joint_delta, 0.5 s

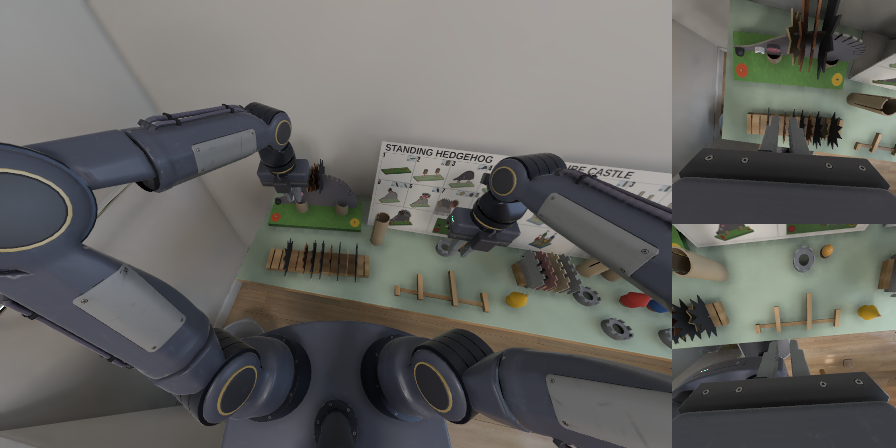R joints -20 -12 -18 119 -24 75 21, 293 -283 226, 0 1 -100, -19 -98 0, 16. L joints -24 19 -2 97 -20 64 25, 454 111 234, 14 -6 -99, -9 -100 5, 13. Torso joints 479. Base. Head 0 54. Camera 44 -1 682, 58 0 -81, 0 -100 0

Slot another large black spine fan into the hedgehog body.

R500501500500500499500500 L524453463753425305550500 B500500500 E500500
